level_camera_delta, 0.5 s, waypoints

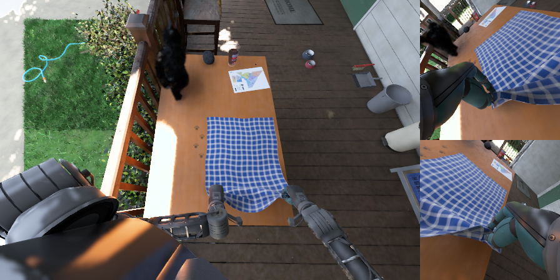R 364 775 9, 3 100 -8, 0 8 100, 0, tips 18 45 122, 22 56 127, 4 44 124, -13 47 122. L 35 779 13, -4 100 -8, -1 -8 -100, 0, tips 17 -47 120, 22 -58 127, 5 -36 119, -12 -47 122. Base. Camera 925, 0 93 36, 100 0 0

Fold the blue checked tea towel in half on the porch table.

R500500502500500500500t503532480i496470485m502490493r500501500 L500500502500500500500t505471482i496532484m500501499r500500500 B565549500
